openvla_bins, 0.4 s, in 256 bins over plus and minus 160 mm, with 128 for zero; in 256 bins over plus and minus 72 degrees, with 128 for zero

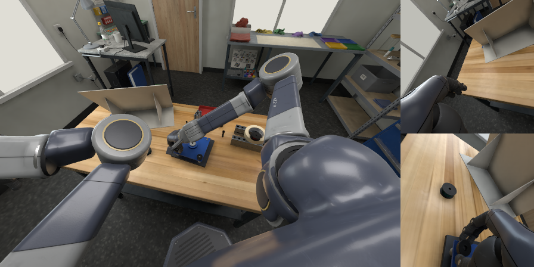R -117 77 683, 0 64 76, -77 -49 41, 23, tips 16 25 124, 25 62 126, 6 65 125, -10 42 56, -22 41 51. L -454 79 346, 0 65 76, 50 66 -56, 96, tips 15 12 123, 21 -106 124, 4 -106 125, -13 -107 122, -28 -104 102. Base. Head -30 50. Camera 1436, 0 -65 -76

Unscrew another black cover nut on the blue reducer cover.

128 128 128 128 169 177 81 128 126 128 128 131 128 128 131 128 128 128 128 128 128 128 128 128 128 128 128 128 255 128 128 128 128 128 128 128 128 128 128 128 128 128 128 128 128 128 128 128 128
